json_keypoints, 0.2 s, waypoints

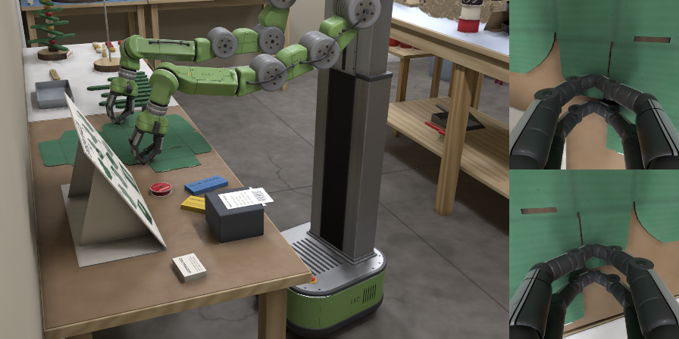R 668 -337 857, 35 2 -94, 92 -20 34, 0, tips 18 -5 145, 18 3 146, -18 4 146, -18 -5 146. L 732 10 857, 32 -14 -94, -93 14 -33, 0, tips 18 5 146, 18 -4 146, -18 -5 146, -18 5 146. Base. Camera 1359 1527 1574, -51 -75 -42, -83 56 1
{"right": {"points": [625.8, -339.9, 968.9, 658.8, -335.3, 853.1, 677.1, -339.2, 860.0], "thumb": [18.4, -5.5, 145.4], "index": [18.4, 3.4, 146.1], "middle": [-18.4, 4.4, 146.1], "ring": [-18.4, -4.6, 146.3]}, "left": {"points": [693.7, 26.3, 969.2, 722.3, 11.0, 853.2, 740.9, 8.3, 859.9], "thumb": [18.4, 5.0, 145.6], "index": [18.4, -3.9, 146.4], "middle": [-18.4, -4.5, 146.4], "ring": [-18.4, 4.5, 146.5]}, "base": [0.0, 0.0, 0.000]}

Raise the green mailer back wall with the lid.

{"right": {"points": [610.1, -327.1, 965.7, 643.3, -322.7, 850.0, 661.8, -326.6, 856.9], "thumb": [18.4, 22.6, 126.5], "index": [18.4, -36.6, 113.7], "middle": [-18.4, -36.9, 112.5], "ring": [-18.4, 36.9, 112.6]}, "left": {"points": [678.0, 31.1, 966.2, 707.1, 15.8, 850.3, 725.7, 13.1, 857.1], "thumb": [18.4, -23.3, 125.9], "index": [18.4, 36.7, 113.0], "middle": [-18.4, 36.4, 113.2], "ring": [-18.4, -36.7, 113.2]}, "base": [0.0, -0.1, 0.000]}
